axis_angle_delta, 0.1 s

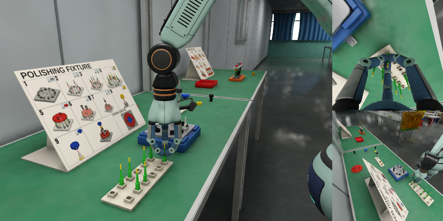R 428 88 48, 0 0 -100, -41 91 0, 2, tips 0 -8 146, 7 4 147, -9 5 146. Base. Camera 174 649 347, 39 -88 -29, -91 -41 0

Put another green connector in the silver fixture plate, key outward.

position: 0.0 0.0 0.8; gripper: 0.0; thumb: 0.0 0.3 -0.1; index: -0.4 -0.1 -0.2; middle: 0.5 -0.2 -0.2
